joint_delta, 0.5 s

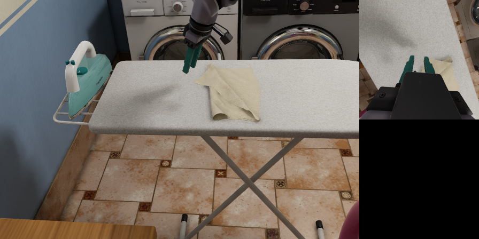R joints -48 70 16 45 -31 55 -16, 719 614 951, 15 28 -95, 88 -48 0, 26. Camera -301 474 1554, 78 14 -62, 12 -99 -8

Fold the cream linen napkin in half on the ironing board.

R508518494495501490503500
